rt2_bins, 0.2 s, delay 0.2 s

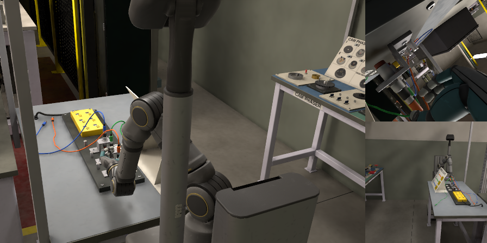R 543 98 995, 75 -65 8, 66 75 -4, 25, tips 12 21 104, 18 58 106, 3 58 106. Base. Camera -624 437 1702, 80 -41 -43, -44 -90 5

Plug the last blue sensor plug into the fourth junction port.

0 113 127 143 151 121 107 176 128 128 128 128 128 128 128 128 128 128 128 128
